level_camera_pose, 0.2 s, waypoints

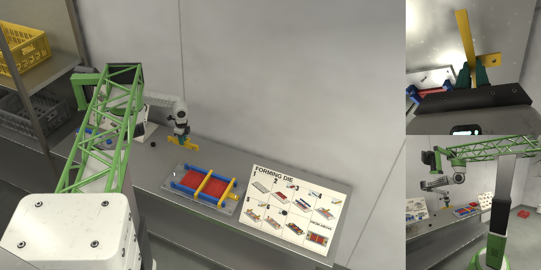R -135 1379 1544, 0 100 1, 45 -1 89, 16. Base. Camera 1475, -1 65 76, 100 1 0
R466845636500600501545499589016 B500500500

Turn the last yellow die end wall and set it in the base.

R466838633500600501538499593000
